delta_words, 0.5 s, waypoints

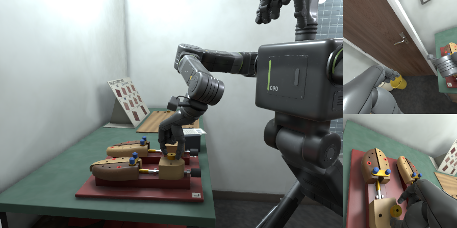R 0 257 623, 1 100 0, -74 1 68, 20, tips 15 22 124, 15 71 126, 7 44 69, -10 40 62, -22 40 56. L 216 -84 463, 0 100 0, 88 0 48, 96, tips 15 12 123, 21 -106 124, 4 -106 125, -13 -107 122, -28 -104 102. Base. Camera 361, 0 22 98, 100 0 0

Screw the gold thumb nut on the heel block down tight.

R right 0 ccw 64 close 1t500500500m499500505r500501504l500500503 L right 0 tipaway 0 B500500500
